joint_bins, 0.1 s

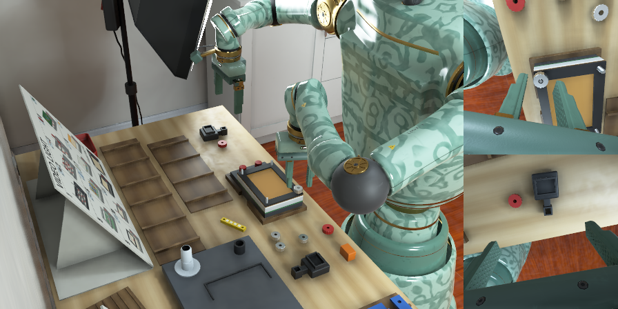R joints 8 73 3 136 121 -126 -94, 347 -366 118, 1 0 -100, 2 -100 0, 110. L joints 88 10 -93 119 111 -113 -145, 330 -11 81, 1 0 -100, 94 -35 0, 34. Torso joints 241. Base. Camera 869 811 825, -34 -75 -57, -91 42 -1

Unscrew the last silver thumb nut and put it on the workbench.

128 128 128 128 128 128 128 255 125 128 128 126 125 128 122 80 128 128 128 128
